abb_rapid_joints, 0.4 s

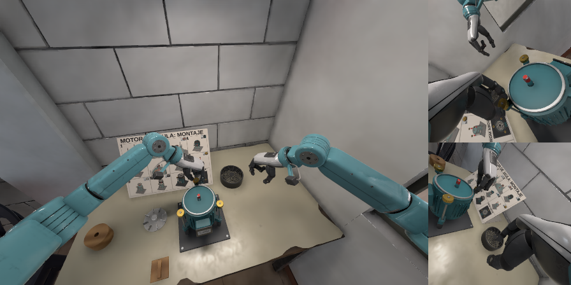R joints 46 50 -44 115 60 -68 8, 468 -188 987, 0 1 -100, 75 66 0, 23, tips 15 20 124, 15 73 126, 6 43 74. L joints 54 25 -51 90 71 -74 -32, 486 58 955, 0 0 -100, -20 98 0, 3, tips 5 -35 124, 27 -62 126, 6 -45 70. Torso joints 365. Base. Camera 134 -3 1432, 77 -3 -63, -4 -100 0
T_ROB_R: MoveAbsJ [45.8,50.0,-44.3,114.9,59.8,-68.4,8.3], vmax, fine, tool0;
T_ROB_R: g_MoveTo 23.1;
T_ROB_R: Set_thumb [14.9,20.2,124.1];
T_ROB_R: Set_index [15.4,73.3,125.6];
T_ROB_R: Set_middle [5.9,43.3,74.0];
T_ROB_L: MoveAbsJ [54.0,24.7,-50.6,89.7,71.4,-73.7,-32.3], vmax, fine, tool0;
T_ROB_L: g_MoveTo 2.9;
T_ROB_L: Set_thumb [4.8,-35.3,124.4];
T_ROB_L: Set_index [26.9,-61.7,126.2];
T_ROB_L: Set_middle [6.3,-44.6,69.9];
Set_torso [365.1];
Set_base [0.0,0.0,0.0];

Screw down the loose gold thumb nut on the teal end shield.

T_ROB_R: g_MoveTo 22.9;
T_ROB_R: Set_thumb [15.0,20.0,124.1];
T_ROB_R: Set_index [15.3,73.3,125.6];
T_ROB_R: Set_middle [5.8,43.3,74.2];
T_ROB_L: MoveAbsJ [54.0,24.7,-50.6,89.6,71.5,-73.7,-32.4], vmax, fine, tool0;
T_ROB_L: g_MoveTo 7.5;
T_ROB_L: Set_thumb [1.6,-30.9,123.5];
T_ROB_L: Set_index [29.3,-65.4,125.3];
T_ROB_L: Set_middle [6.3,-44.6,70.0];
Set_base [0.0,-0.1,0.0];
